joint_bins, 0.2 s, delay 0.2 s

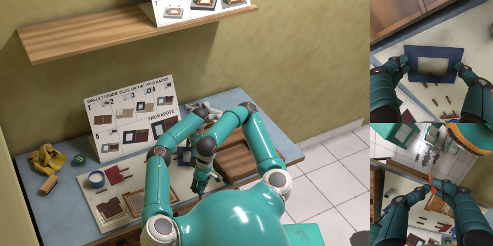R joints 126 44 -56 134 114 -97 5, 270 -30 152, 0 0 -100, -45 89 0, 2, tips 0 -9 145, 12 9 146, -12 11 147. L joints 126 7 -79 46 90 -92 40, 550 -139 30, 5 10 -99, -90 43 -1, 92, tips 0 57 146, 12 -52 147, -12 -53 147. Torso joints 355. Base. Camera -651 581 1524, 64 -36 -68, -46 -89 4

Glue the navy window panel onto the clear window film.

128 128 128 128 128 128 128 0 128 128 128 128 128 128 128 128 128 130 128 130 127 129 125 127 157 128 129 128 128 127 128 128 127 128 128 128 128 128
